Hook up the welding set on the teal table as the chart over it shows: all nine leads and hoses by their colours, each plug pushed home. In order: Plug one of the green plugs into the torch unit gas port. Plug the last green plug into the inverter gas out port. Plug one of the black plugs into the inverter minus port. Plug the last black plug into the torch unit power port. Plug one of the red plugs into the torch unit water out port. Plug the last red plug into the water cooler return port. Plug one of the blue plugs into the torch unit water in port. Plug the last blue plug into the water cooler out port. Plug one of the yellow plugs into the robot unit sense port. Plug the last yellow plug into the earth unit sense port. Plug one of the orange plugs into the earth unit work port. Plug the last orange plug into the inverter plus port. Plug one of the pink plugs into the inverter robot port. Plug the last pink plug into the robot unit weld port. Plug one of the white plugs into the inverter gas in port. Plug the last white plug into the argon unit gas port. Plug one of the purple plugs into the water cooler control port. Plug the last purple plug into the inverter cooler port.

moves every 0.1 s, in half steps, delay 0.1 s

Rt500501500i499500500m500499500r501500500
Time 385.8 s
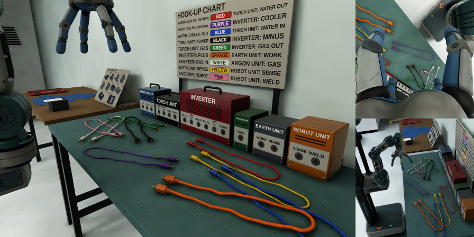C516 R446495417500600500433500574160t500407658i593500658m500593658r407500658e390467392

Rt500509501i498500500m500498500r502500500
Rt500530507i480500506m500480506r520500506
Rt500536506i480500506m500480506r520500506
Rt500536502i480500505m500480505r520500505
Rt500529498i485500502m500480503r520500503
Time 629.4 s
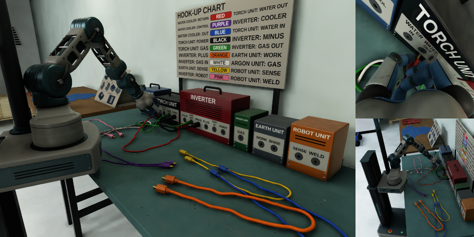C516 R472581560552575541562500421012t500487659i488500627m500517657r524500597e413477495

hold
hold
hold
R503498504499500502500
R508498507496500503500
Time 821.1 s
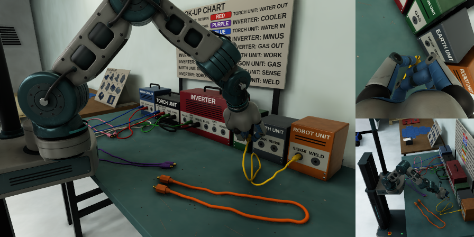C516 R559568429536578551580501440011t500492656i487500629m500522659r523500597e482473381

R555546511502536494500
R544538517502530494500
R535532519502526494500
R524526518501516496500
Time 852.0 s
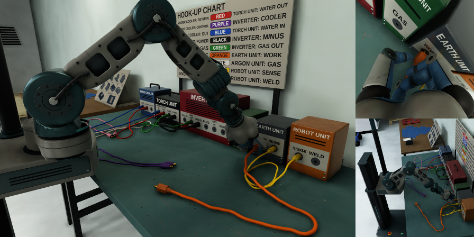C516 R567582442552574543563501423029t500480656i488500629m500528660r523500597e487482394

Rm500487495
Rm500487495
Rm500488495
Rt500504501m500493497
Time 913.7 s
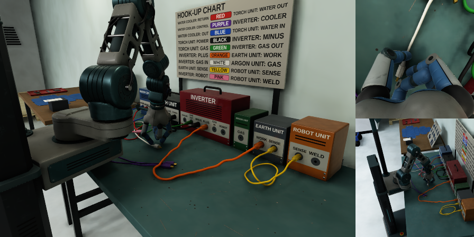C516 R478591485492598520595501532026t500477658i488500629m500522657r523500597e471465437

R540504511
R539504510
R527504505
hold
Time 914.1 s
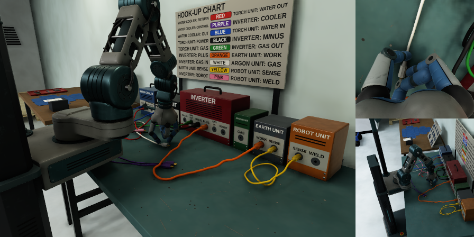C516 R485591487492598520595501532026t500477658i488500629m500522657r523500597e475466439

hold
hold
R503482499500500496500
R503458499499500494500
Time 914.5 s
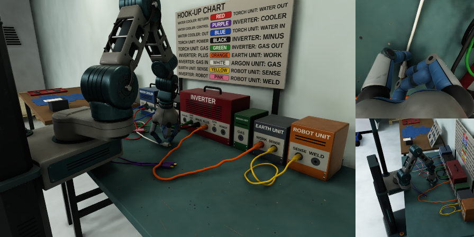C516 R486590487493598520595500532026t500477658i488500629m500522657r523500597e474466438

R498444499
R497444501
R499446502
R500448500
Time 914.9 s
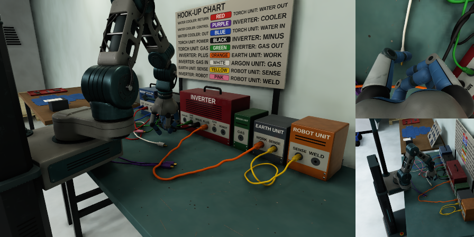C516 R486579487495598519595499532025t500478657i488500629m500522658r523500597e471461432

R498466499500500500500
hold
hold
hold
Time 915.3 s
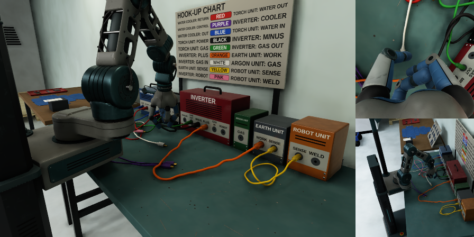C516 R486574487495598519595499532025t500478657i488500629m500522658r523500597e468459428

hold
R490482508500502500500
R478468517500506500500
R470470521500518500500
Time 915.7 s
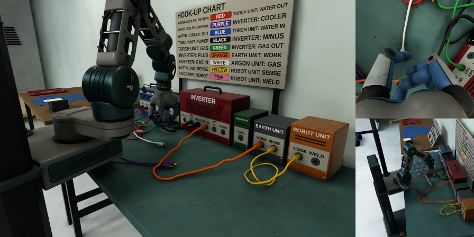C516 R485571488495598520595499531025t500478657i488500629m500522658r523500597e468458427

R468482520500530500500
R466488524502540501500
R462490526503546499500
R457492527504550500500e477502502
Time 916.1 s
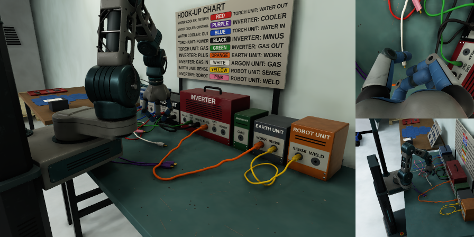C516 R477567493500598521600499504025t500478657i488500629m500522658r523500597e463457426

R453494530504552500500
R450496530507556500500
R449500536509560496500
R446504537512562496500
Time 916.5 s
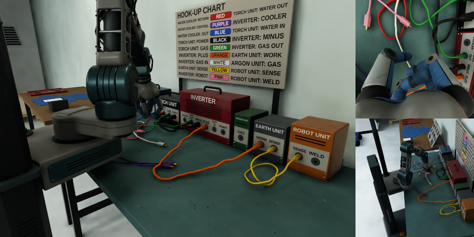C516 R468566499508597523595499470025t500478657i488500629m500522658r523500597e460457428

R442504537513564494500e475504548
R443506535514564490500e473502566
R443510538513562487500e462508580
R446512537514562485500
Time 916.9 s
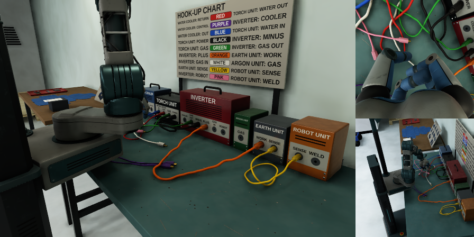C516 R457567506525594524573499431025t500478657i488500629m500522658r523500597e454458438

R445512534513560482500
R450514535513558480500
R452516536511554479500e412572565
R456518532507548478500e413592552
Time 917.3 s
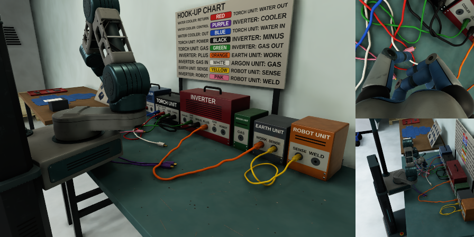C516 R447570514546587518537499407025t500478657i488500629m500522658r523500597e441464455

R463520522505544477500e420598556
R469522523504540479500e432586566
R472526522503536481500e440574573
R479528515502528485500e452564562
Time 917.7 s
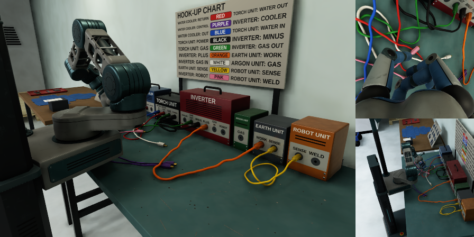C516 R439574519563578502504500400025t500478657i488500629m500522658r523500597e422486471

R485528512500518488500e464554546
R494518506500508493500
hold
R500500500500500500500
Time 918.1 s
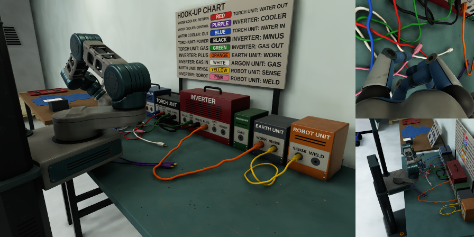C516 R437578520567574497495500400025t500478657i488500629m500522658r523500597e417493477

hold
hold
R520506498
R537514497
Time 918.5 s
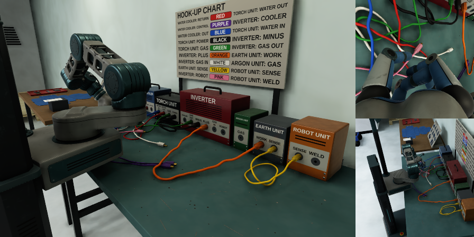C516 R437578520567574497495500400025t500478657i488500629m500522658r523500597e417493477

R547522497501500498500
R545524495500500496500
R540526497
R533528497499500497500
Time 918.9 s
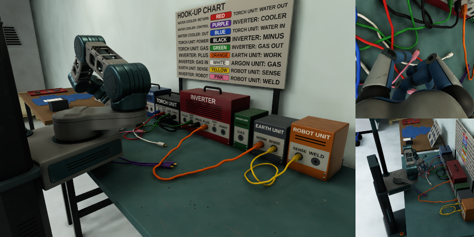C516 R447583520568573496495500400025t500478657i488500629m500522658r523500597e421494476

R524528496
R515526498501500498500
R510522499
R504518500
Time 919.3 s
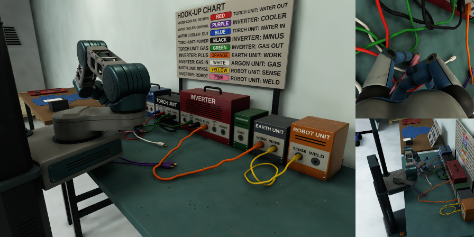C516 R451589519569572496495500400025t500478657i488500629m500522658r523500597e422500476

R502510501
hold
R500500500
hold
hold
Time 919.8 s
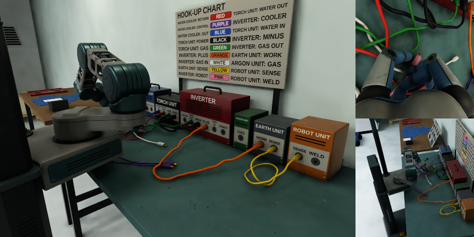C516 R451590519569572496495500400025t500478657i488500629m500522658r523500597e422501476

Rt500508500m500490497
hold
Rm500490497
Rt500504499m500490496
Rt500507498m500490495
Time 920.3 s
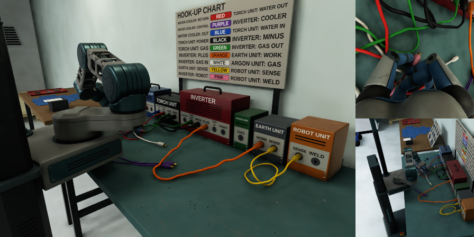C516 R451590519569572496495500400013t500483658i488500629m500515656r523500597e422501476

Rt500509497
Rt500512496
Rt500514494
Rt500513494
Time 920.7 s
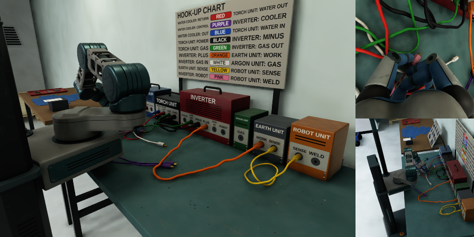C516 R451590519569572496495500400008t500487658i488500629m500514656r523500597e422501476

hold
hold
hold
hold
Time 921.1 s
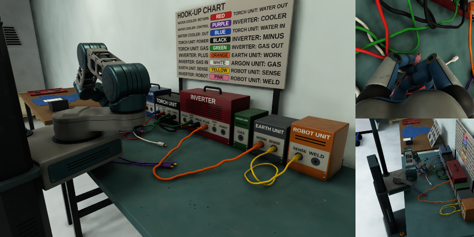C516 R451590519569572496495500400008t500489658i488500629m500516656r523500597e422501476

R503502499 B500500501
B500500502
R504500500 B499500504
R507500500 B499500506
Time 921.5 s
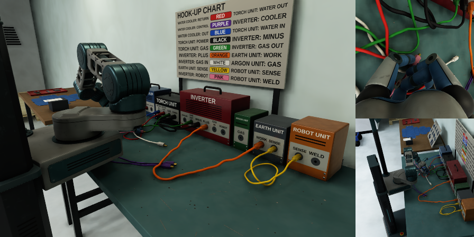C516 R451590519569572497495500400008t500489658i488500629m500516656r523500597e422501475

R507500500500502500500 B499500507
R509502501 B499500507
R510502499500502500500 B498500508
R514500497500504500500 B498500510
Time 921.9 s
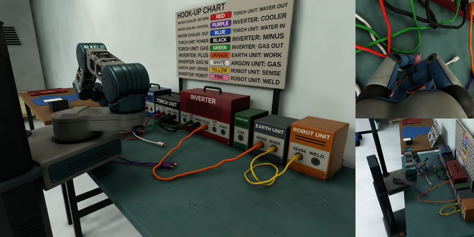C516 R450590520569572497496500400008t500489658i488500629m500516656r523500597e421501475

R516500498 B498500511
R518500498500504500500 B498500512
R521500498500504500500 B498500513
R521500498500506500500 B498500514
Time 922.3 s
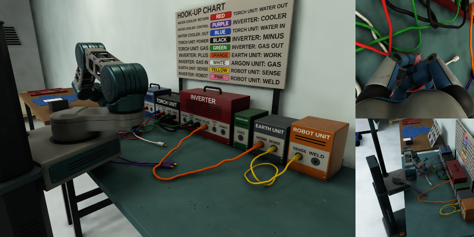C516 R449590520569572498497500400008t500489657i488500629m500516656r523500597e421501475

R524502498500506500500 B497500515
R524502498500506500500 B497500516
R526500495500506500500 B497500517
R530500498500506500500 B497500518
